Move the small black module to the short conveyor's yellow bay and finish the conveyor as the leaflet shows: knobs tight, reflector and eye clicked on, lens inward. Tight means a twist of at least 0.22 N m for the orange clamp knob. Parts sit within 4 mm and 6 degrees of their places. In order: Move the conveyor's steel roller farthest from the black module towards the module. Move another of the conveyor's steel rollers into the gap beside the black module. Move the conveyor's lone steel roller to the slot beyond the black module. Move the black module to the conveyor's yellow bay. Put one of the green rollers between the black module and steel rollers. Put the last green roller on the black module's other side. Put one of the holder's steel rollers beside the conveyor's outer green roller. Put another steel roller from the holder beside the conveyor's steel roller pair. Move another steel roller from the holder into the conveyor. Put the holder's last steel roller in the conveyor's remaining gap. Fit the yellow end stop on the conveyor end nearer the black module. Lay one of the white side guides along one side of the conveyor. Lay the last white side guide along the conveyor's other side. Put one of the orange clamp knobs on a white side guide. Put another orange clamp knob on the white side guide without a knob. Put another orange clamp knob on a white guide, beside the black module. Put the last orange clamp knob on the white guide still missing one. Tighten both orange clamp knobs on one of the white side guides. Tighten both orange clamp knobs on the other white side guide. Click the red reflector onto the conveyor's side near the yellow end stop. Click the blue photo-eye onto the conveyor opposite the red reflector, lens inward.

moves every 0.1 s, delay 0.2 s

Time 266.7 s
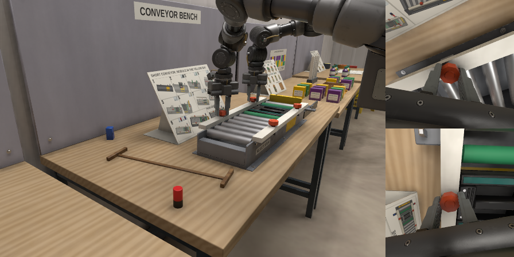C519 R572575562500600500589500454030e629486555 L527575502500600500598500518030e528476446

R500501500500558500500e499500500 L500500500500551500500e500501500
R500501501500559500500e500501500 L500500500500541500500
R500501501500559500500e500500500 L500500500500532500500
R500501501500558500500e499501500 L500500500500525500500e499500498
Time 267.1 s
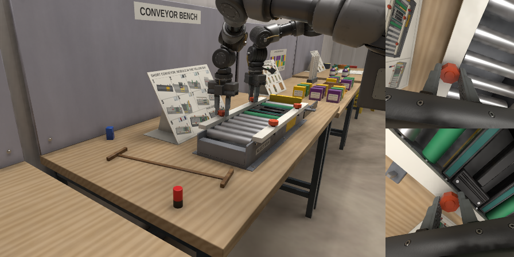C519 R572575562500600500527500404030e629486555 L527575502500600500582500443030e528477446

R500501501500558500500e500502500 L500500500500519500500e496505497
R500501501500555500500 L500500500500514500500
R500501501500540500500e499504500 L500500500500509500500
R500501501500522500500 L500500500500506500500
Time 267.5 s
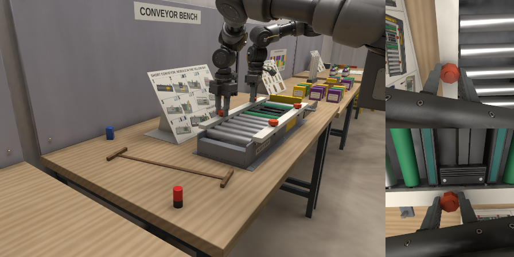C519 R572575562500600500448500415030e629486555 L527575502500600500560500420030e528477446

R500501501500513500500e499497499 L500500500500504500500
R500500501500511500500 L500500500500504500500
R500500501500510500500
R500500501500509500500 L500500500500503500500
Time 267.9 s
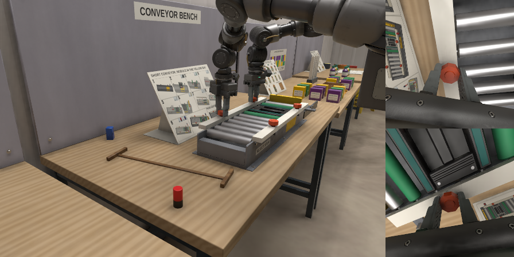C519 R572575562500600500423500436030e629487555 L527575502500600500556500417030e528477446

R500500501500506500500 L500500500500503500500
hold
hold
R500500501500500500511
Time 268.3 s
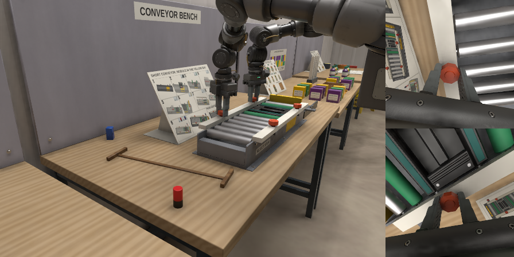C519 R572575562500600500416500445030e629487556 L527575502500600500554500416031e528476446

hold
hold
hold
R500500499500496500500
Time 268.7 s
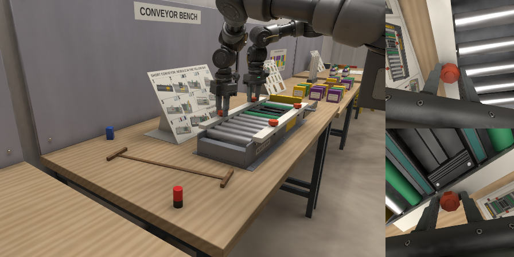C519 R572575563500600500416500446041e629487556 L527575502500600500554500416031e528476446

R500500499500481500500
R500500500500464500500
R500500500500451500500e497488496
R500500499500445500500
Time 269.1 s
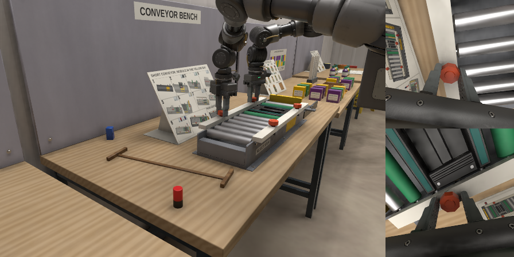C519 R572575562500600500427500432041e629487555 L527575502500600500553500415031e528476446

R500499499500442500500
R500499500500441500500
R500500500500441500500
R500500500500441500500e500496499
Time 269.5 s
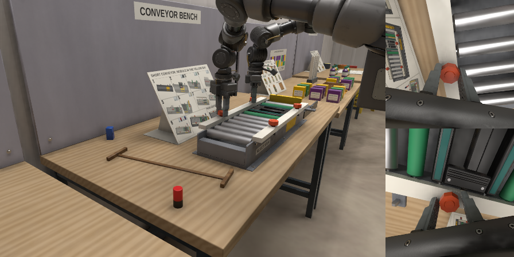C519 R572575562500600500485500401041e628482554 L527575502500600500553500415031e528476446

R500500500500442500500
R500500501500442500500e500500500
R500500500500441500500e500501500
R500500499500441500500e501502501
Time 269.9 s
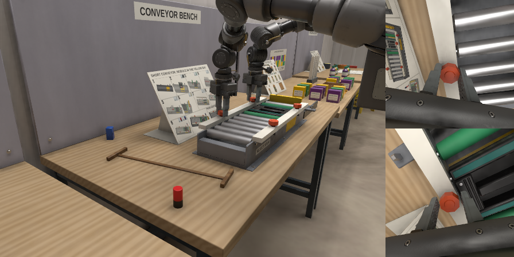C519 R572575562500600500571500429041e628479553 L527575502500600500553500415031e528476446

R500500500500441500500e500500500
R500500500500441500500e500500500
R500500500500441500500e500500500
R500500500500441500500e500500500
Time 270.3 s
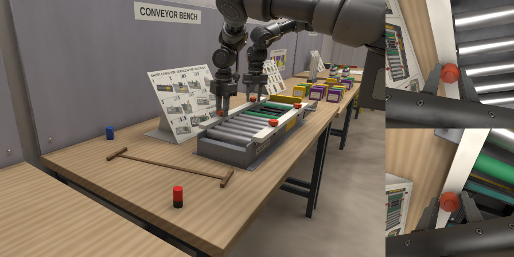C519 R572575562500600500600500505041e628480553 L527575502500600500553500415031e528476446

R500500500500442500500e499499499
R500500500500441500500e501499500
R500500500500441501500e501500501
R500499500500442501500e501500501
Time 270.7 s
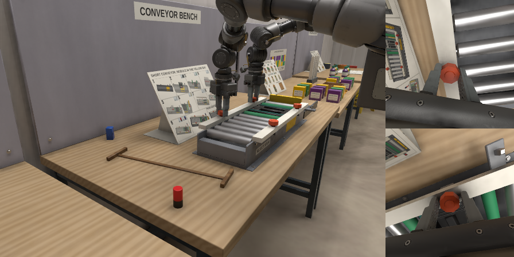C519 R572575562500600500564500577041e627480553 L527575502500600500553500415031e528476446

R500500500500442500500e500500500
R500500500500443500500e500500500
R500500500500451500500
R500500500500463500460e501502501
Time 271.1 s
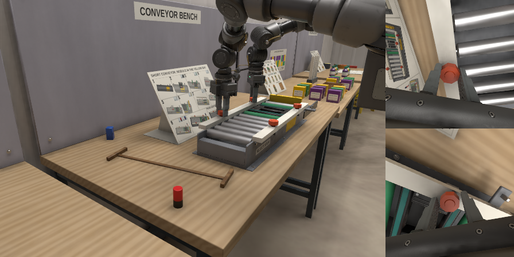C519 R572575562500600500487500599041e628479553 L527575502500600500553500415031e528476446

R500499500500480500500
R500500500500493500500
hold
R500500500500500500500
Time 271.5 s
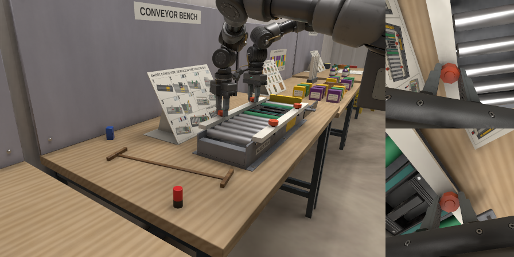C519 R572575562500600500445500584031e628480553 L527575502500600500553500415031e528476446

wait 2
R500500500500520500500
R500500500500540500500
R500500500500553500500
R500500500500558500500
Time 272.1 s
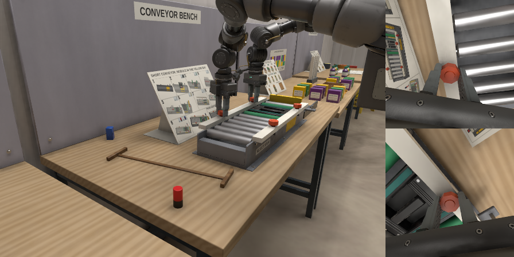C519 R572575562500600500461500592030e628480553 L527575502500600500553500415031e528476446

R500500500500561500500
R500500500500562500500e500506501
R500500500500562500500e500500500
R500500500500562500500e500500500
